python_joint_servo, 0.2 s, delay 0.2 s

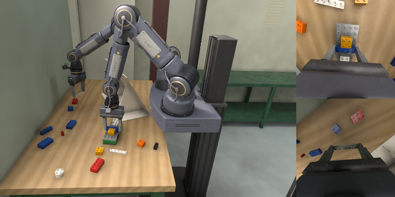R joints -23 66 -40 67 19 56 16, 602 -168 917, 0 0 -100, -39 -92 0, 79. L joints -32 55 -26 119 8 14 88, 371 120 850, 0 0 -100, 99 -15 0, 62. Torso joints 592. Base. Camera 272 997 1439, -7 -90 -43, -100 6 4
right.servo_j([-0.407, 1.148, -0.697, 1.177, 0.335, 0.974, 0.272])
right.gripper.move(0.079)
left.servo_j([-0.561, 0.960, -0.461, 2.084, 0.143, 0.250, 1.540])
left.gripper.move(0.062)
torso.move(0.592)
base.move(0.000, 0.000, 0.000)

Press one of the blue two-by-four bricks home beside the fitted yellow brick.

right.servo_j([-0.409, 1.145, -0.698, 1.179, 0.334, 0.976, 0.272])
right.gripper.move(0.069)
left.servo_j([-0.572, 0.947, -0.469, 2.090, 0.144, 0.262, 1.541])
left.gripper.move(0.076)
torso.move(0.591)
